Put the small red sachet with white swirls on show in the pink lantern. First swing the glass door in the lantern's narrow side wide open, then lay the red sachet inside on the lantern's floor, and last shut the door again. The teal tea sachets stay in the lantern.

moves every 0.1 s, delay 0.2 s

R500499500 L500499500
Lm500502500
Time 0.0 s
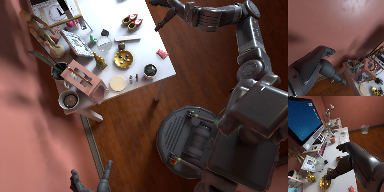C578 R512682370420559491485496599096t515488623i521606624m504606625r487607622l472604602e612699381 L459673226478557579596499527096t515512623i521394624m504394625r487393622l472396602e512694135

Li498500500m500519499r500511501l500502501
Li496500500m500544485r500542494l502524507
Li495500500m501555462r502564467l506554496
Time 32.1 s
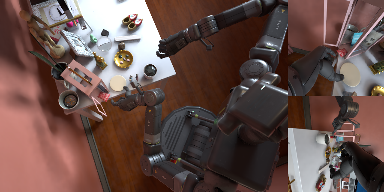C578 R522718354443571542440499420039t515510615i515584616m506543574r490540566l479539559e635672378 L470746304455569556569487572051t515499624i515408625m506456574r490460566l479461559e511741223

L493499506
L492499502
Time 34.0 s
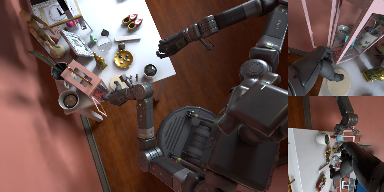C578 R522718355443571542440499420039t515510615i515584616m506543574r490540566l479539559e635672378 L458745310454569556568486572051t515499624i515408625m506456574r490460566l479461559e507737229

L517485484500501501500
L516484480500503502500
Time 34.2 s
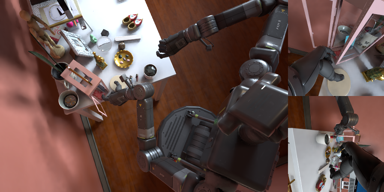C578 R522718355443571542440499420039t515510615i515584616m506543574r490540566l479539559e635672378 L459745310454569557568486572051t515499624i515408625m506456574r490460566l479461559e508737228

L515481472501507504500e494505470
L514478464502511506500e490505457
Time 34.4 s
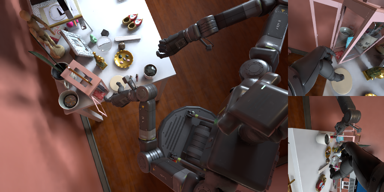C578 R522718355443571542440499420039t515510615i515584616m506543574r490540566l479539559e635672378 L463742307454568557568486572051t515499624i515408625m506456574r490460566l479461559e508738227

L515475457502514508500e490503447
L515474454502515509500e492501442
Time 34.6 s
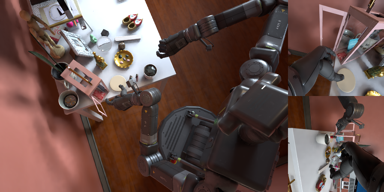C578 R522718355443571542440499420039t515510615i515584616m506543574r490540566l479539559e635672378 L466738302455567559572488569051t515499624i515408625m506456574r490460566l479461559e507739222

L512473454502515510500e493495439
L506476456502513509500e494491438
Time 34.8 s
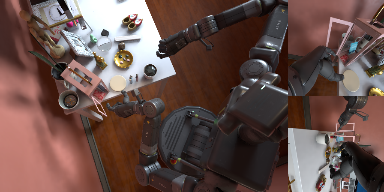C578 R522718354443571542440499420039t515510615i515584616m506543574r490540566l479539559e635672378 L469733294457564564578491562051t515499624i515408625m506456574r490460566l479461559e505740211

L490484466501509506500e494487449
L475492479e494486465
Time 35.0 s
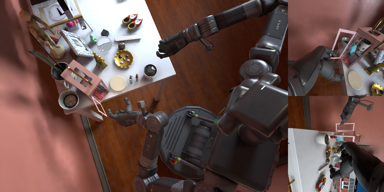C578 R522718354443571542440499420039t515510615i515584616m506543574r490540566l479539559e635672378 L472728285460560569585496553051t515499624i515408625m506456574r490460566l479461559e504739199

L471498500e492491492
L478499516501499500500e492497515
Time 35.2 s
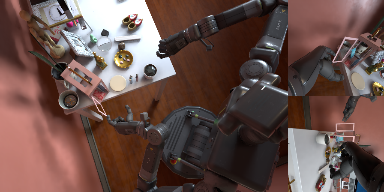C578 R522718354443571542440499420039t515510615i515584616m506543574r490540566l479539559e635672378 L471724277462558572588499547051t515499624i515408625m506456574r490460566l479461559e503737187

L498500525500495500500e497506536
L515499526500490500500e503510548
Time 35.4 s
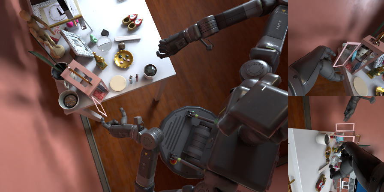C578 R522718354443571542440499420039t515510615i515584616m506543574r490540566l479539559e635671378 L465723276463557573589500546051t515499624i515408625m506456574r490460566l479461559e501734184

L523498528500486500500e507510559
L522499531500484500500e509507564
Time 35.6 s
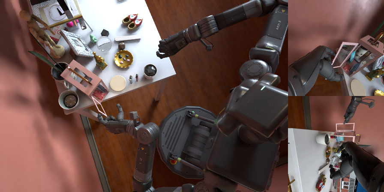C578 R522718354443571542440499420039t515510615i515584616m506543574r490540566l479539559e635672378 L463724281461557572588500548051t515499624i515408625m506456574r490460566l479461559e500735191

L516499535500485500500e510501563
L509499536500487500500e510496556
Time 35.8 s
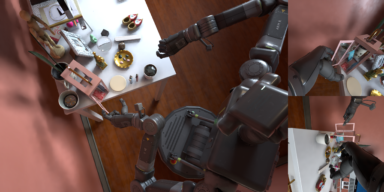C578 R522718354443571542440499420039t515510615i515584616m506543574r490540566l479539559e635672378 L467724287455557568583500556052t515499624i515408625m506456574r490460566l479461559e501737202

L501498534500489500500e508492548
L496499532500491500500e506490541
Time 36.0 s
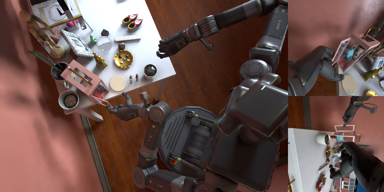C578 R522718355443571542440499420039t515510615i515584616m506543574r490540566l479539559e635672378 L471724294447558563576500564052t515499624i515408625m506456574r490460566l479461559e503738215

L492499527500493500500e499486531
L491499521500495500500e494484522
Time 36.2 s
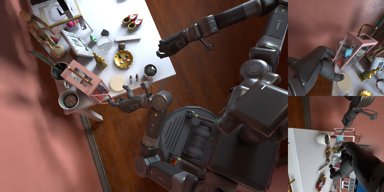C578 R522718355443571542440499420039t515510615i515584616m506543574r490540566l479539559e635672378 L471724301442558558571500570052t515499624i515408625m506456574r490460566l479461559e505736225

L492499513500497500500e492486513
L494499508501498500500e494490508
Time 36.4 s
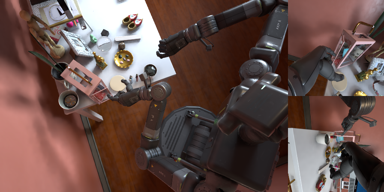C578 R522718355443571542440499420039t515510615i515584616m506543574r490540566l479539559e635672378 L469724308439558554566500575052t515499624i515408625m506456574r490460566l479461559e504732234

L495499504e495492505
L496499504500499500500e496493505
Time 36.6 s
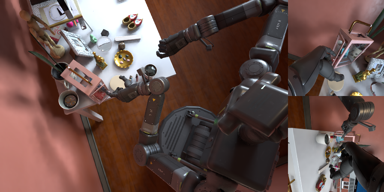C578 R522718355443571542440499420039t515510615i515584616m506543574r490540566l479539559e635672378 L467724310438558553565500576052t515499624i515408625m506456574r490460566l479461559e504731235

Le497495504
hold
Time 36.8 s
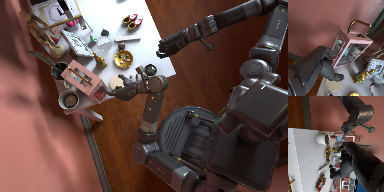C578 R522718354443571542440499420039t515510615i515584616m506543574r490540566l479539559e635672378 L466724311437557553564500577052t515499624i515408625m506456574r490460566l479461559e503729236

hold
hold
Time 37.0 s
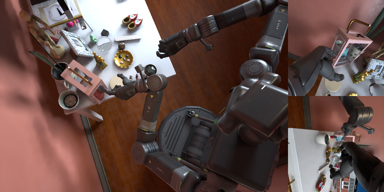C578 R522718354443571542440499420039t515510615i515584616m506543574r490540566l479539559e635672378 L466724312437557552564500577052t515499624i515408625m506456574r490460566l479461559e502728236

L506496493t500504500i500496500e513512500
L511494485t500510500i500490500e521521496
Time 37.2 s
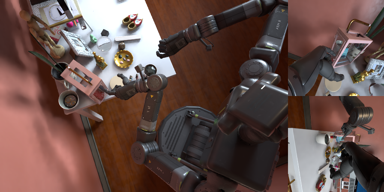C578 R522718355443571542440499420039t515510615i515584616m506543574r490540566l479539559e635672378 L466724312437558552564500577052t515499624i515408625m506456574r490460566l479461559e502728236

L513492474500504500500t500513499i500487499e516523483
L510490465501509500500
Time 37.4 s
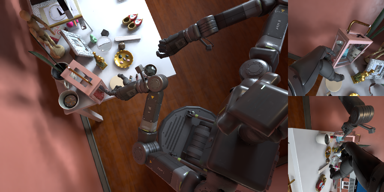C578 R522718355443571542440499420039t515510615i515584616m506543574r490540566l479539559e635672378 L467723311437558552564500577055t515501624i515405625m506456574r490460566l479461559e503729236

L504489458501513500500i500497499
L500488456500515500500
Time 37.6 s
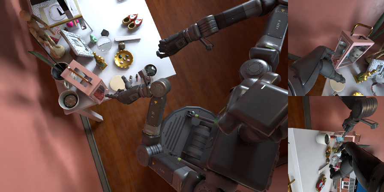C578 R522718355443571542440499420039t515510615i515584616m506543574r490540566l479539559e635672378 L469721305439558554566500575069t515510624i515396624m506456574r490460566l479461559e507734234

L498488458500516500500e488504447
L499488463500515501500e490500451
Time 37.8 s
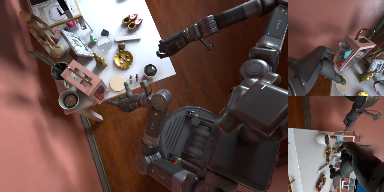C578 R522718354443571542440499420039t515510615i515584616m506543574r490540566l479539559e635672378 L470719297445557561574499568071t515512623i515395624m506456574r490460566l479461559e506737225

L500490471500511501500e493499461
L500493479500508500500
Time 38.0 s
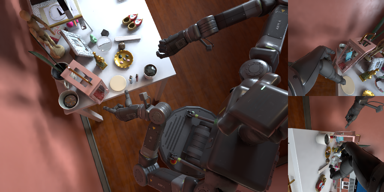C578 R522718354443571542440499420039t515510615i515584616m506543574r490540566l479539559e635672378 L470717289452557566581499559072t515512623i515395624m506456574r490460566l479461559e504738214

L500496489
hold
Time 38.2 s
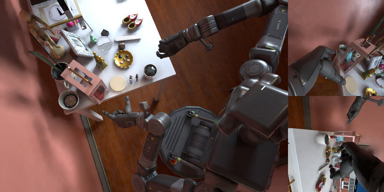C578 R522718354443571542440499420039t515510615i515584616m506543574r490540566l479539559e635672378 L471715283457557570585500552072t515512623i515395624m506456574r490460566l479461559e502738203

hold
hold
